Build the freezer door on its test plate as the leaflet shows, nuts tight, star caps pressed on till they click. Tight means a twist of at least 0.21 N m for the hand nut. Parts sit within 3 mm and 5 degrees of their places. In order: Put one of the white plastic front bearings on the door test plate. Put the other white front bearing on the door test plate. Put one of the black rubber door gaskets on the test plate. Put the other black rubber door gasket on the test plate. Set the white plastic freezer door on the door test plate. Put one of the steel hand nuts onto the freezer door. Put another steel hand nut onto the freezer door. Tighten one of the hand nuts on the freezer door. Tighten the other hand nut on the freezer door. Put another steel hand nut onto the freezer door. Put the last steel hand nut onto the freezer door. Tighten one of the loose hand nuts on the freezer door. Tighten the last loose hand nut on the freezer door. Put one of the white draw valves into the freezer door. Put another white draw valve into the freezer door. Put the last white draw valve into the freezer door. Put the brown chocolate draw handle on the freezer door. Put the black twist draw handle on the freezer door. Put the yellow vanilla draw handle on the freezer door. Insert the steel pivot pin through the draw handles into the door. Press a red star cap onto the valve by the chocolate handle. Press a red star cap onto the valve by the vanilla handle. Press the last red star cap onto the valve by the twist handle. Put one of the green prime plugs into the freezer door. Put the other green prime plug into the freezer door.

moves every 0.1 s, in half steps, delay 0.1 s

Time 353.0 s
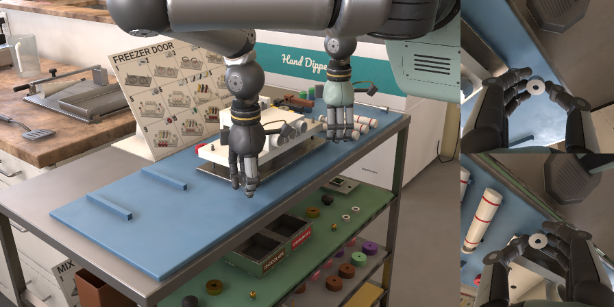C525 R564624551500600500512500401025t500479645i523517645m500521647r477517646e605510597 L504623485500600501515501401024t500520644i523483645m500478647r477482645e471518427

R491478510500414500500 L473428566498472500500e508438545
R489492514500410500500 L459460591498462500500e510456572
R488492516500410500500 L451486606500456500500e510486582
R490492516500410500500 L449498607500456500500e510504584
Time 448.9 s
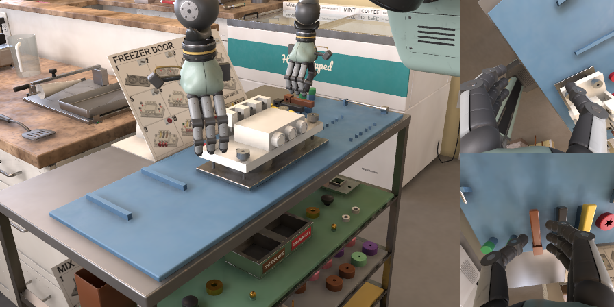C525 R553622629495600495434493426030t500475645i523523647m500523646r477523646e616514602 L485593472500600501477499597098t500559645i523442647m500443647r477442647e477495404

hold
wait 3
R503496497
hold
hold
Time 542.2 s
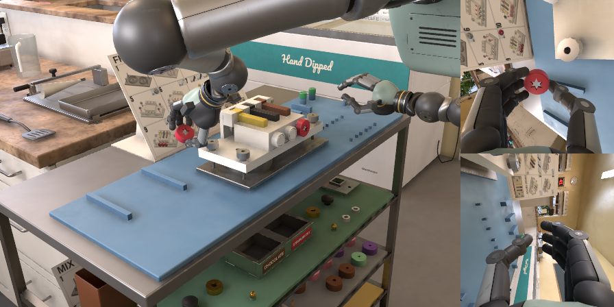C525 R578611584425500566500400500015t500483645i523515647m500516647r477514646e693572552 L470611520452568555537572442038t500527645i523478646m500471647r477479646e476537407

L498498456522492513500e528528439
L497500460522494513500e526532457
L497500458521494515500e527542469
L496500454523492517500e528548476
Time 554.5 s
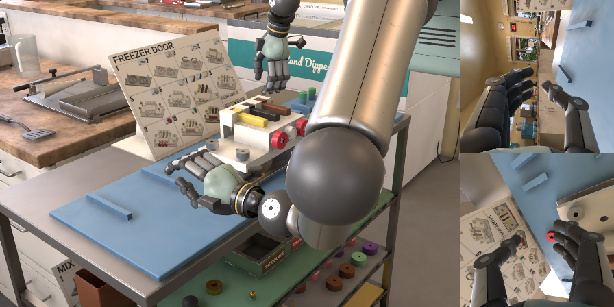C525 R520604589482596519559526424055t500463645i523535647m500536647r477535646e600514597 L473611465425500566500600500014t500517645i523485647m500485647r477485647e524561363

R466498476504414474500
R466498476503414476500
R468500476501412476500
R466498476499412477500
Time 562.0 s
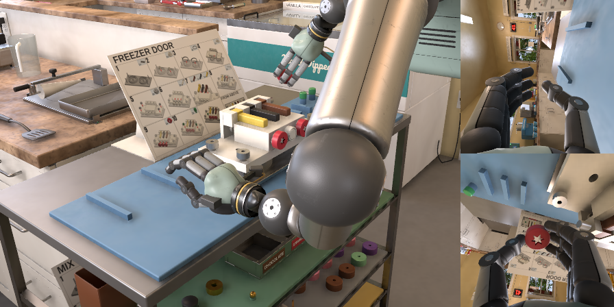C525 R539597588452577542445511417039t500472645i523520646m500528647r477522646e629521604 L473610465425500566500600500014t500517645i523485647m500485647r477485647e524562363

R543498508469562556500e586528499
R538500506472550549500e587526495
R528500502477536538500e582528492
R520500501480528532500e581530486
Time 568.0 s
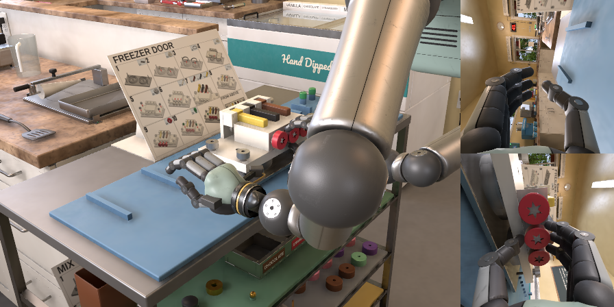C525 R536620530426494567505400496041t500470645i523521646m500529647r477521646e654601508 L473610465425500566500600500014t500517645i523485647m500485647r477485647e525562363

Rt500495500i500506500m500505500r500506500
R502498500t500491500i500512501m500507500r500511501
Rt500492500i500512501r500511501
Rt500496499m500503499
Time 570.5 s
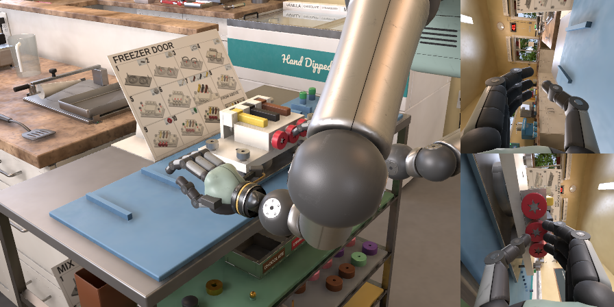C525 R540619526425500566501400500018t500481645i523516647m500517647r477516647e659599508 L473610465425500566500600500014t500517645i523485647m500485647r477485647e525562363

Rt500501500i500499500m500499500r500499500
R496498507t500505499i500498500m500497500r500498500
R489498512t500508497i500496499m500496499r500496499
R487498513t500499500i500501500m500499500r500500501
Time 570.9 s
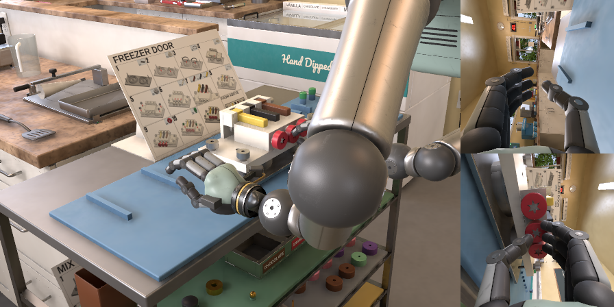C525 R539619527425500566501400500010t500487643i523513646m500514646r477514646e658600508 L473610465425500566500600500014t500517645i523485647m500485647r477485647e525562363

R489500512t500497502
R491500510t500495502m500502501r500502501e488504509
R489500514t500494503m500503502r500501500
hold
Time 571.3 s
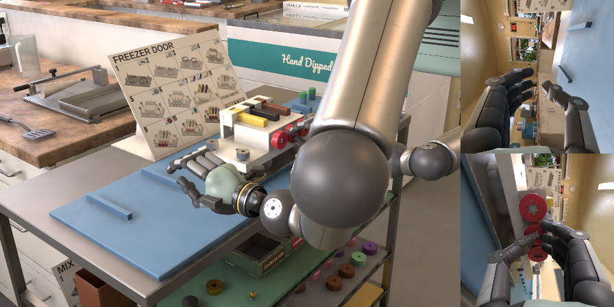C525 R538619528425499566501400500008t500487643i523515646m500513645r477514647e657600509 L474610465425500566500600500014t500517645i523485647m500485647r477485647e525562363

Rt500493503m500503502
Rt500492503m500504502
hold
R491502510t500491504
R506502499t500490504m500505503
R525502489t500489504
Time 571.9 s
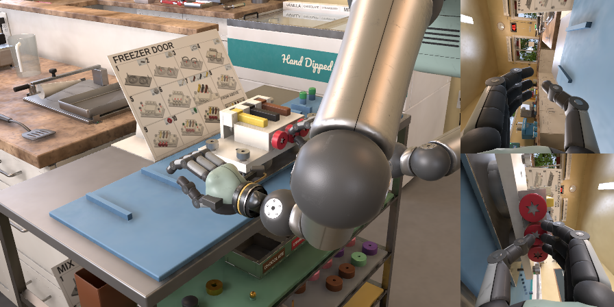C525 R539619527425500566501400500015t500483645i523515646m500516647r477515647e658600509 L473610465425500566500600500014t500517645i523485647m500485647r477485647e525562363

R550498497t500496501m500501500
R572492516t500502499m500498499
R588488547t500505499
R595488569t500504498e579468569
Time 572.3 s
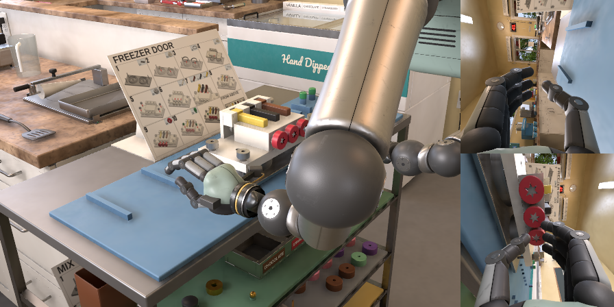C525 R550618529424500566500400500019t500480646i523515646m500516647r477515647e666598511 L473611465425500566500600500014t500517645i523485647m500485647r477485647e524562363

R591484578502500498500t500503499e575460576
R580480580506500491500t500500499i500501500m500501499r500502500e575452568
R544484578519496463500t500496500i500505501m500504500r500505500e554454570
R509490576531492435500t500492500i500508501m500508500r500508500
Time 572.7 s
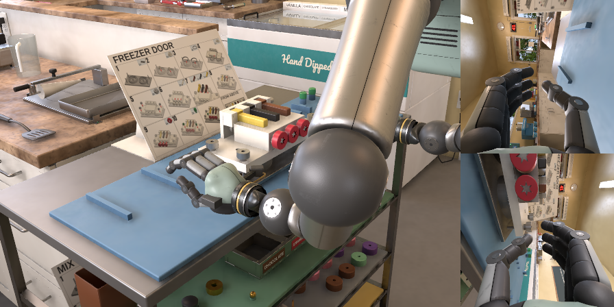C525 R568615548424506564487401493017t500482645i523516646m500517647r477517647e686586531 L473610465425500566500600500014t500517645i523485647m500485647r477485647e524562363

R491492576535488426500t500491500i500509500m500508500r500508500
R489492577536486422500m500506500r500506500
R491494578536482422500
R493496576536478424500
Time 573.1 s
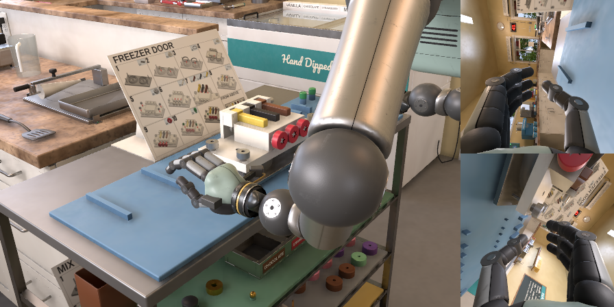C525 R566614563427529562443424469032t500474645i523524646m500524647r477524647e687582543 L473610465425500566500600500014t500517645i523485647m500485647r477485647e525562363

R492496580534472424500
R491496578529470427500e474468586
R492496564524472440500e475460583
R493498550517474451500
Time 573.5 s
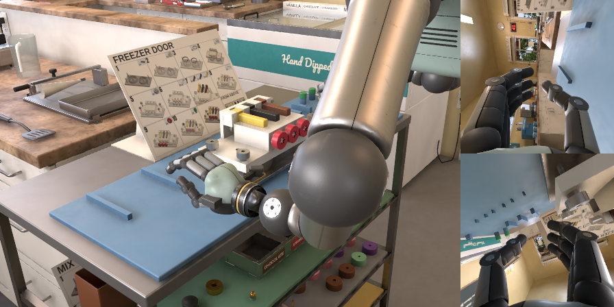C525 R564614582438554557424479438034t500473645i523525646m500525647r477525647e682574564 L473610465425500566500600500014t500517645i523485647m500485647r477485647e524562363

R493500541514476458500e487434577
R496498538510480463500e493434566
R497496530509482471500e500444547
R499498520505484477500
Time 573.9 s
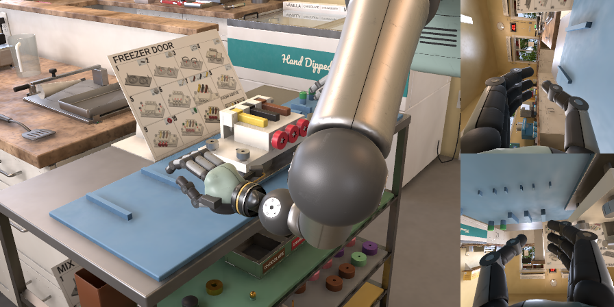C525 R563614590447565554433506426034t500473645i523525646m500525647r477525647e680561578 L473611465425500566500600500014t500517645i523485647m500485647r477485647e525562363

R500500516502484480500
R499500520505484479500
R499502520505484479500e471508512
R499502524503482476500e458506521
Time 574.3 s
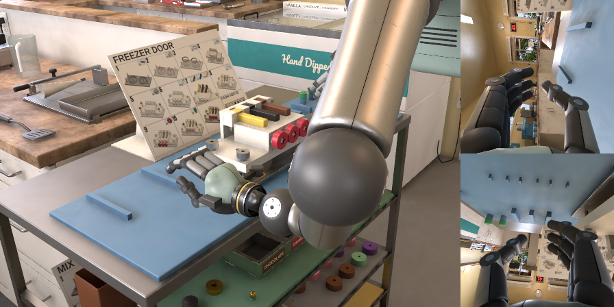C525 R562613595451571551443519420034t500473645i523525646m500525647r477525647e677559581 L473610465425500566500600500014t500517645i523485647m500485647r477485647e524562363

R497500530505478470500e443502532
R497500538506472466500e434492536
R497502542506470462500e432492536
R495500548505464458500
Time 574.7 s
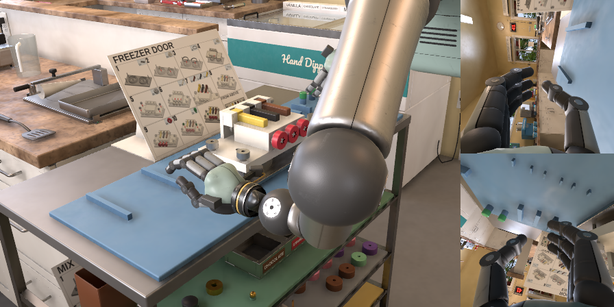C525 R561613604460579546466534412034t500473645i523525646m500525647r477525647e665558588 L473610465425500566500600500014t500517645i523485647m500485647r477485647e525562363

R492498562503450449500
R490498572503442443500e409470539
R490498572500440445500e414440546
R490498572497440448500e418418545
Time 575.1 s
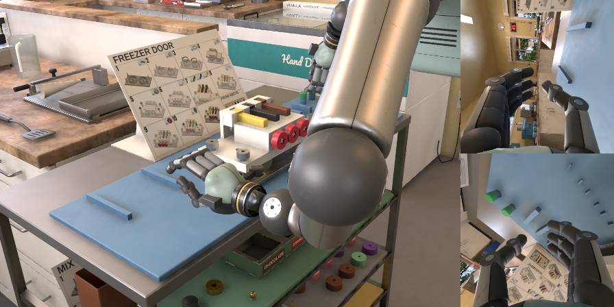C525 R559614616475590536511539409034t500473645i523525646m500525647r477525647e652555594 L473610465425500566500600500014t500517645i523485647m500485647r477485647e525562363

R491496574493436449500e414410538
R490494573489432450500e402412527
R490492572487434456500e395424513
R493494568486440460500e385432499
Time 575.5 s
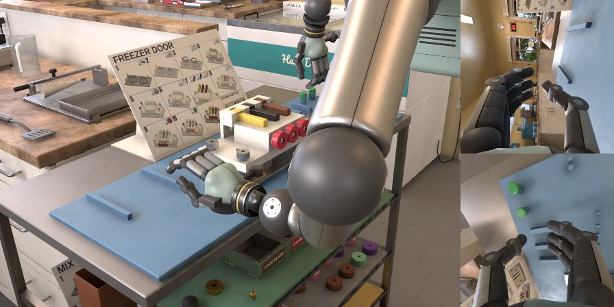C525 R557614634499598520570515431034t500473645i523525646m500525647r477525647e627532603 L473610465425500566500600500014t500517645i523485647m500485647r477485647e525562363

R495504560486446464500e379448483
R495516550488454471500e380470471
R496524538493464478500e391492463
R497526522499480487500e425508471
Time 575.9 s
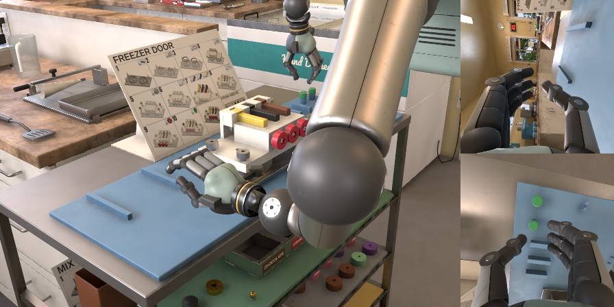C525 R556616644514598513590492457034t500473645i523525646m500525647r477525647e608525599 L473611465425500566500600500014t500517645i523485647m500485647r477485647e525562363

R501528506501494496500
R504524499
R506514499
hold
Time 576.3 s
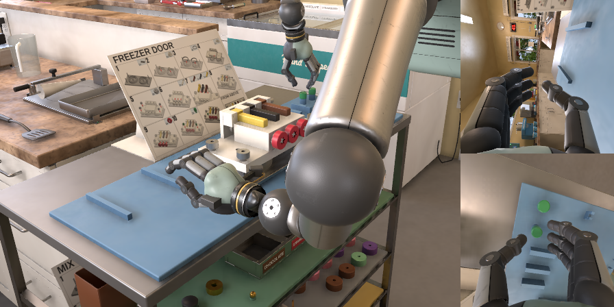C525 R556622646517598513592489462034t500473645i523525646m500525647r477525647e598527595 L473610465425500566500600500014t500517645i523485647m500485647r477485647e525562363

hold
hold
hold
hold
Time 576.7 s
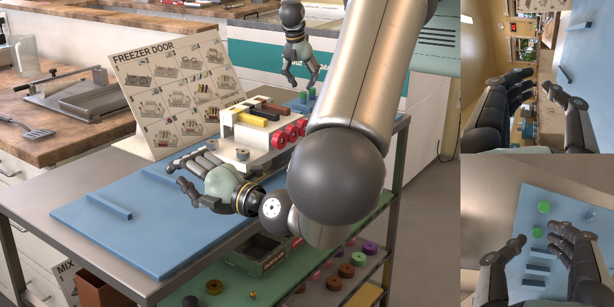C525 R555622646517598514592489462034t500473645i523525646m500525647r477525647e598527595 L473611465425500566500600500014t500517645i523485647m500485647r477485647e525562363

hold
R505498497
hold
R503498497
hold
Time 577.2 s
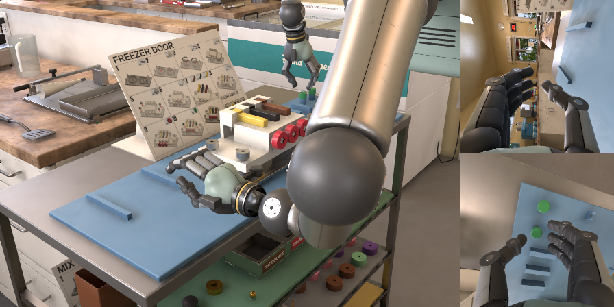C525 R556622646517598514592489462034t500473645i523525646m500525647r477525647e598527595 L473610465425500566500600500014t500517645i523485647m500485647r477485647e525562363

hold
R505514497
R507530495
R507532495
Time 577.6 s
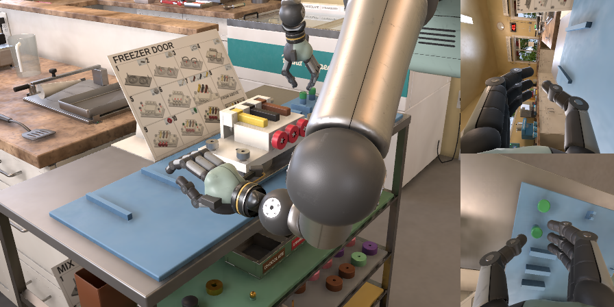C525 R556623646517598514592489462034t500473645i523525646m500525647r477525647e598528595 L473610465425500566500600500014t500517645i523485647m500485647r477485647e525562363

R502524498
R502516498
R502512498
hold
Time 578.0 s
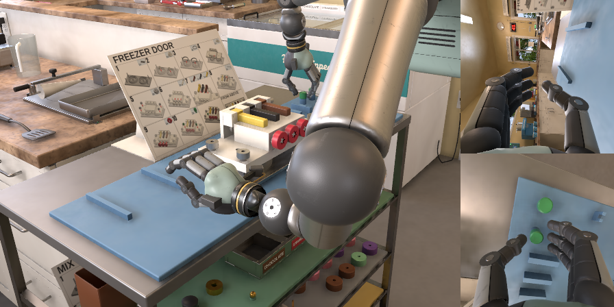C525 R556630646517598513592489462034t500473645i523525646m500525647r477525647e597532594 L473610465425500566500600500014t500517645i523485647m500485647r477485647e525562363

hold
R502498498
Rt500504500i500497500m500496500r500496500
Rt500505500i500493500m500494500r500495500
Rt500505500i500495500r500495500
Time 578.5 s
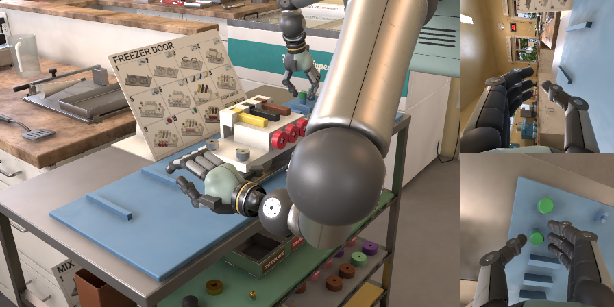C525 R556630646517598514592489462031t500474645i523524646m500523647r477523647e596532594 L473610465425500566500600500014t500517645i523485647m500485647r477485647e525562363

Rt500505500i500495500m500494500r500495500
Rt500505500i500495500r500495500
Rt500502500i500499500m500499500r500499500
Rt500504498i500499499m500497498r500499499
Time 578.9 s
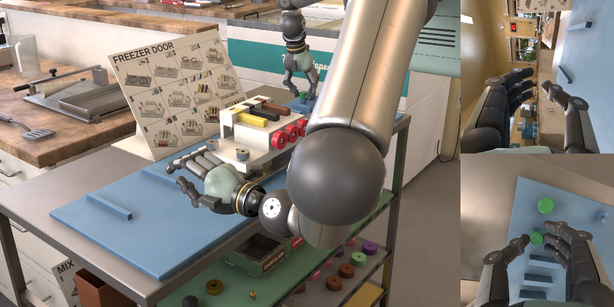C525 R556630646517598514592489462021t500479645i523517646m500518647r477517647e596532594 L473610465425500566500600500014t500517645i523485647m500485647r477485647e525562363

Rt500507497i500499499m500495498r500498499
Rt500508497i500498499r500497499
Ri500497499m500493498r500497499
Ri500498500
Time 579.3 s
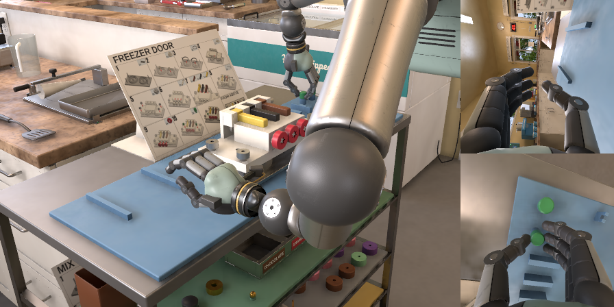C525 R556630646517598514592489462020t500481644i523517646m500519647r477516646e596532594 L473610465425500566500600500014t500517645i523485647m500485647r477485647e525562363

Rm500492498
Ri500499500r500499500
R502486498
R502466498
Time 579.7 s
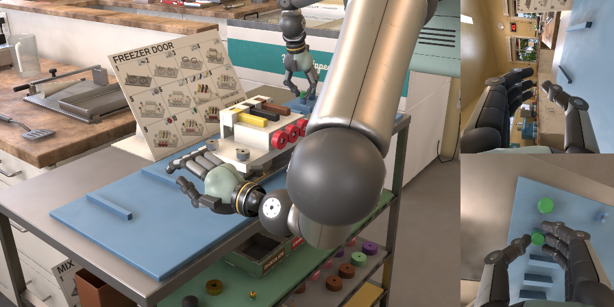C525 R556630646517598513592489462020t500482644i523515645m500519647r477514645e597532594 L473610465425500566500600500014t500517645i523485647m500485647r477485647e525562363

R502446498
R503430495498498500500
R499434475498482502500e532450522
R490458442496456501500e550454524 Le493500505
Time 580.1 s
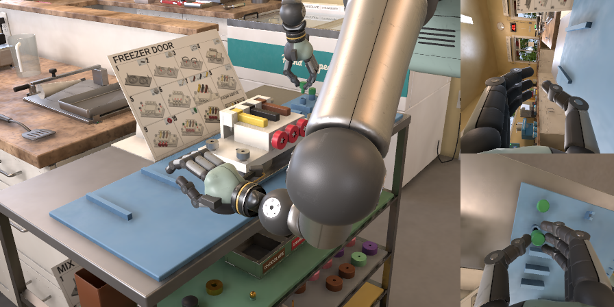C525 R556618645517598514593489464020t500482644i523514645m500519647r477514645e603523598 L473610465425500566500600500014t500517645i523485647m500485647r477485647e525562363

R486476419493438503500e549454521
R478484407491426502500e532446511
R476488396489418502500e518442504
R478490388489414502500e516456502
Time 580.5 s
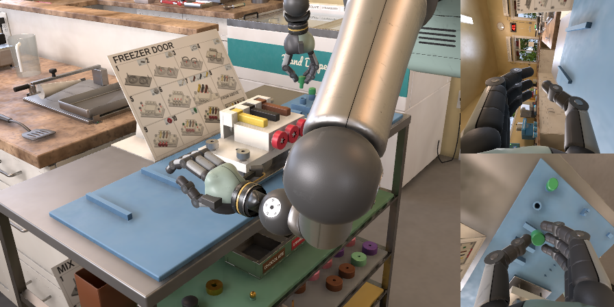C525 R552613630509598515599490505020t500482644i523514645m500519647r477514645e611514601 L473610465425500566500600500014t500517645i523485647m500485647r477485647e524562363

R480490391493416505500m500491497r500499500e520482504
R482490391495416505500e514492503
R481490395497416503500e504492501
R481492395499414504500e498492500
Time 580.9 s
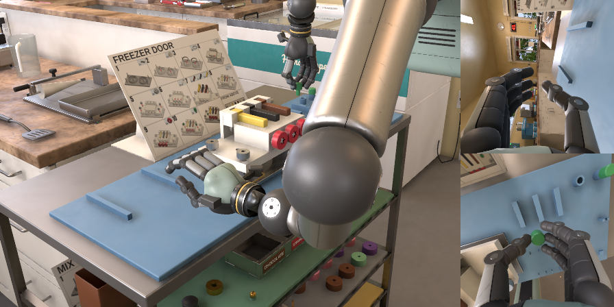C525 R546611603496599512570494571019t500482644i523514645m500519647r477513645e614507602 L473610465425500566500600500014t500517645i523485647m500485647r477485647e524562363

R479490395503414507500e489488495
R481490393505416507500
R485490396505418507500
R482492406505424507500
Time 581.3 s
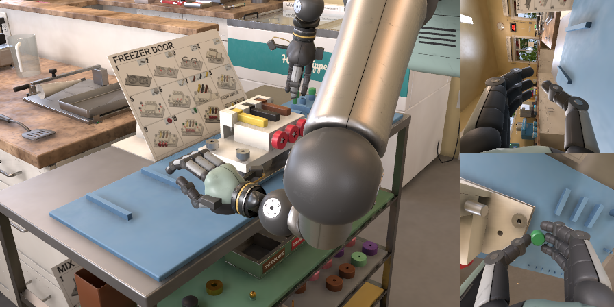C525 R541609580485598509512493599019t500482644i523514645m500519647r477513645e611505600 L473611465425500566500600500014t500517645i523485647m500485647r477485647e524562363

R483498422505436505500
R487508448503458505500
R495518476502480502500
R500520492500492502500
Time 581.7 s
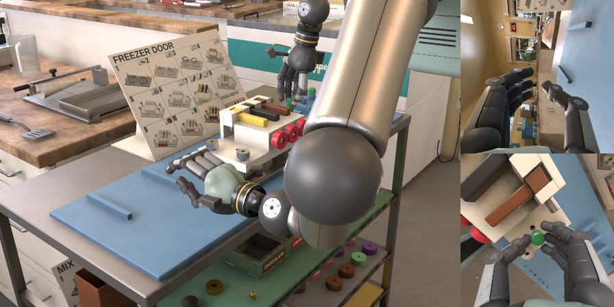C525 R537610565478598505472489595019t500482644i523514645m500519647r477513645e606506599 L473611465425500566500600500014t500517645i523485647m500485647r477485647e524562363

R502514500
hold
hold
hold
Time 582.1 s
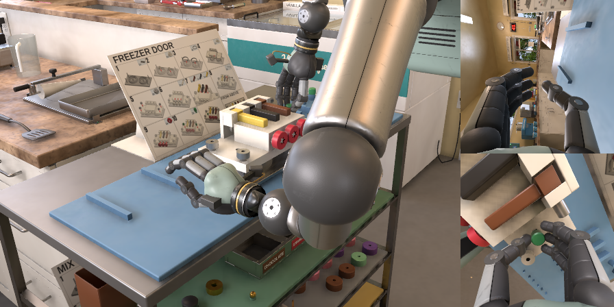C525 R537613565478597505470489595019t500482644i523514645m500519647r477513645e606507599 L473610465425500566500600500014t500517645i523485647m500485647r477485647e524562363

R504508499503500503500
R506518499505500505500
R506520499
R504516501502502500500
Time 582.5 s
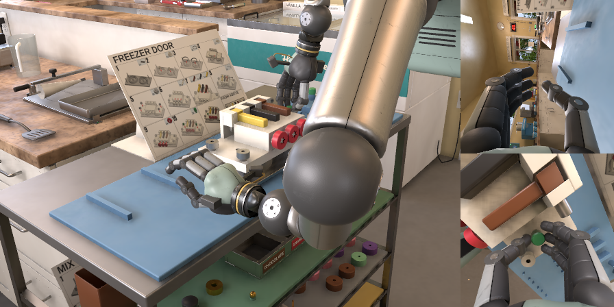C525 R537615565476597507470486595019t500482644i523514645m500519647r477513645e606509599 L473611465425500566500600500014t500517645i523485647m500485647r477485647e524562363

R502512498
R502508498t500505499i500499500m500491497
hold
hold
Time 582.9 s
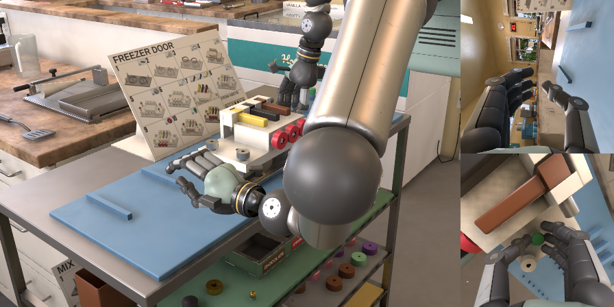C525 R537618565476597507471486595019t500482644i523514645m500518647r477513645e605511599 L473611465425500566500600500014t500517645i523485647m500485647r477485647e524562363

hold
hold
hold
R502500502
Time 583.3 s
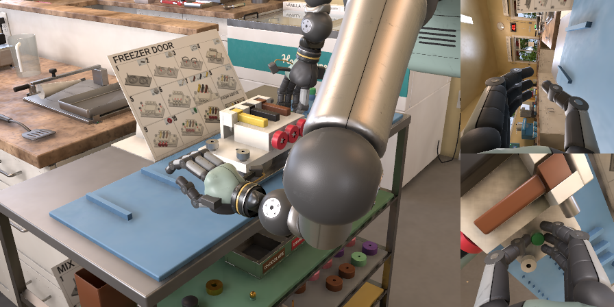C525 R537618565476597507471486595019t500481645i523513645m500518647r477513645e605511599 L473610465425500566500600500014t500517645i523485647m500485647r477485647e524562363

hold
hold
hold
R502504500
R500508500498500498500
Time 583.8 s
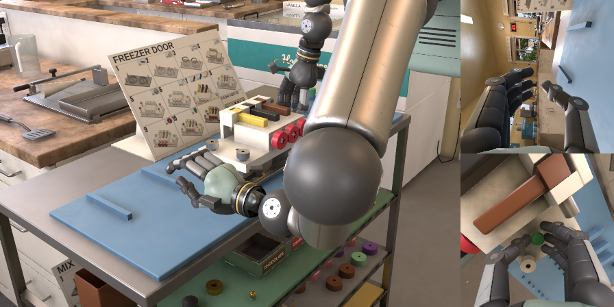C525 R537618565476597507471486595019t500481645i523513645m500518647r477513645e605511599 L473610465425500566500600500014t500517645i523485647m500485647r477485647e524562363

R500508500
R500504502498500498500
R502502500498500498500
hold
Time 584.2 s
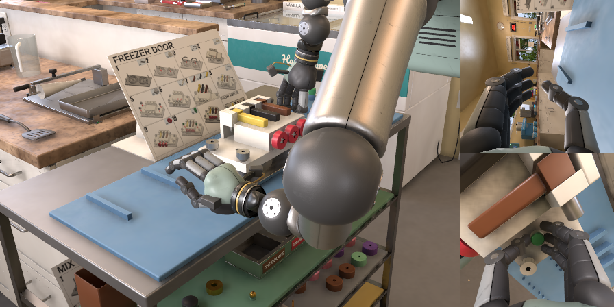C525 R537620565478597506471488595019t500481645i523513645m500518647r477513645e604512599 L473611465425500566500600500014t500517645i523485647m500485647r477485647e524562363

hold
hold
Rt500503499m500495499
Rt500501500m500499500
Rt500499500i500501500m500501500r500501500
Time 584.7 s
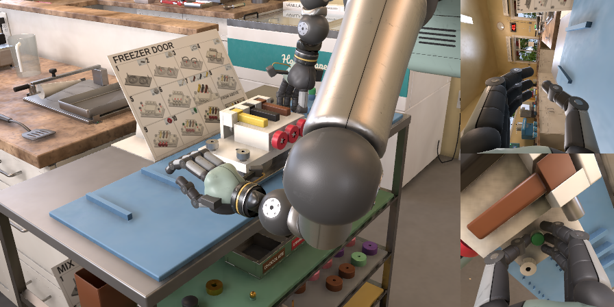C525 R537620565479597506471488595020t500481645i523513645m500519647r477513645e604512599 L473610465425500566500600500014t500517645i523485647m500485647r477485647e524562363

Rt500499500
Rt500499500i500502500m500501500r500502500
Rt500499500i500502500r500502500
Rt500495499i500505500m500504499r500505500
